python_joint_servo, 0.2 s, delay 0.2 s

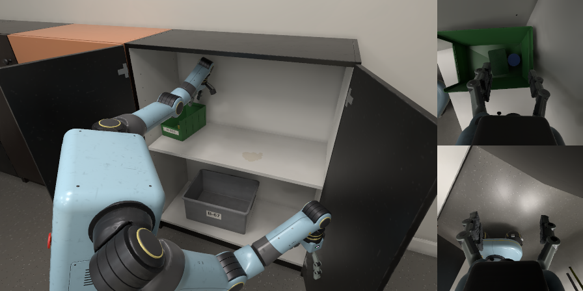R joints 54 -10 75 -9 -110 3, 628 -161 502, 0 0 -100, 0 -100 0, 104. L joints 97 42 31 -17 -106 73, 544 750 772, -21 36 -91, 86 50 0, 71. Torso joints 114. Camera 139 -576 1336, 33 78 -53, 92 -39 -1
right.servo_j([0.936, -0.176, 1.304, -0.152, -1.921, 0.049])
right.gripper.move(0.104)
left.servo_j([1.691, 0.742, 0.543, -0.297, -1.857, 1.275])
left.gripper.move(0.071)
torso.move(0.114)

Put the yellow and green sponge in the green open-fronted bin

finish()
